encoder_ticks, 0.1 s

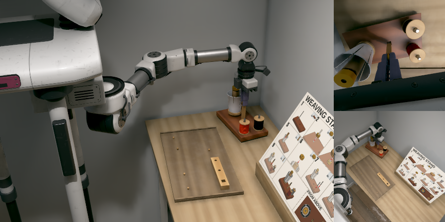R joints -60 93 89 67 88 92 164, 812 280 965, 0 0 -100, 14 -99 0, 4. Torso joints 678. Base. Camera 208 -1185 1857, 16 85 -51, 98 -21 -4
1368,3102,3061,2815,3049,3096,3914,4,678,0,0,2048

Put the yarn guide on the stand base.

1369,3100,3062,2814,3050,3094,3915,4,678,0,0,2048
